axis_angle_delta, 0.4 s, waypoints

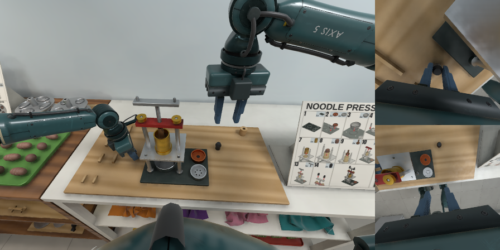R 388 -128 301, -1 0 -100, -4 -100 0, 35. L 497 168 45, 7 -16 -98, -93 -37 0, 24. Base. Camera 112 -7 541, 73 -7 -68, -9 -100 0

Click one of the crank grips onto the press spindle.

right position: 0.0 0.0 0.0
left position: 0.0 0.0 1.7; rotation: 0.08 0.97 0.24 0.1; gripper: 1.4
base: 0.0 0.0 0.0
